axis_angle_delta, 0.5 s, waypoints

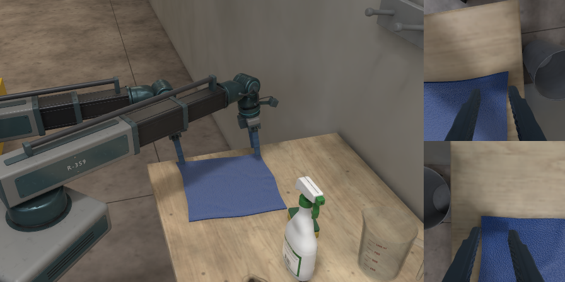R 695 -440 42, 11 -13 -99, -75 -66 0, 37. L 535 -249 42, 11 -13 -99, 75 66 0, 37. Camera -426 -913 880, 72 41 -56, 49 -87 -1

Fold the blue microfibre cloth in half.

right position: 0.7 0.4 0.0; rotation: 0.38 -0.28 -0.88 0.6
left position: 1.0 0.3 0.0; rotation: -0.40 0.45 0.80 0.5
